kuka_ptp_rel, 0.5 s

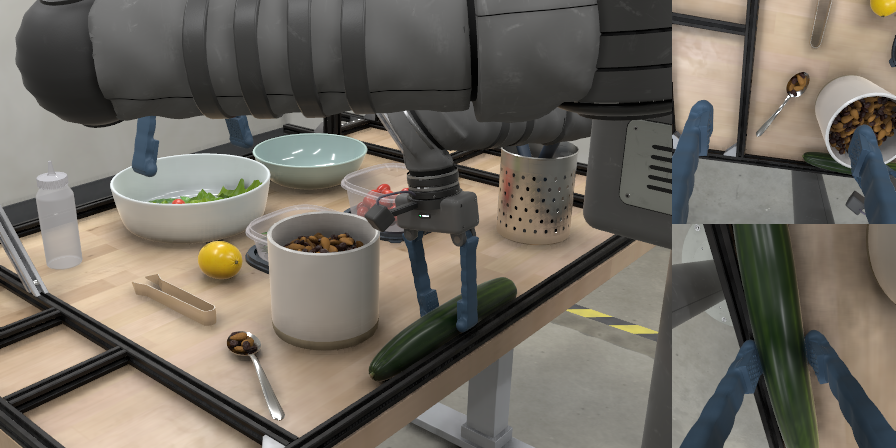R joints 52 22 -78 109 108 -122 34, 359 -27 34, -17 0 -98, 98 0 -17, 40. L joints 83 40 -72 95 134 -131 102, 555 208 270, 0 0 -100, 0 -100 0, 124. Camera -197 763 549, 64 -67 -38, -73 -69 -1

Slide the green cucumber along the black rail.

R: PTP_REL {A1 -0.45, A2 5.65, A3 2.27, A4 3.04, A5 1.57, A6 -0.82, A7 -2.54}
R: GRIP(30.4)
